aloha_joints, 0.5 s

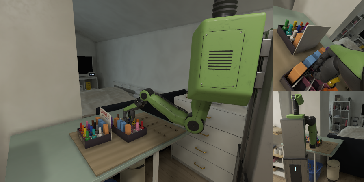R joints 4 1 115 -79 2, 498 -158 919, 4 1 -100, 100 -2 4, 6, tips 15 36 124, 24 57 126, 6 57 125, -10 43 56. Torso joints 794. Base. Camera 41 558 1310, 48 -85 -22, -87 -49 0
[0.067, 0.009, 2.000, -1.379, 0.027, 0.06, 0.015, 0.036, 0.124, 0.024, 0.057, 0.126, 0.006, 0.057, 0.125, -0.010, 0.043, 0.056, 0.794, 0.000, 0.000, 0.000]

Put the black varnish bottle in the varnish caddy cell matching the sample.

[0.066, 0.010, 1.998, -1.378, 0.027, 0.10, 0.015, 0.033, 0.124, 0.024, 0.060, 0.126, 0.006, 0.059, 0.124, -0.010, 0.043, 0.056, 0.794, 0.000, 0.000, 0.000]
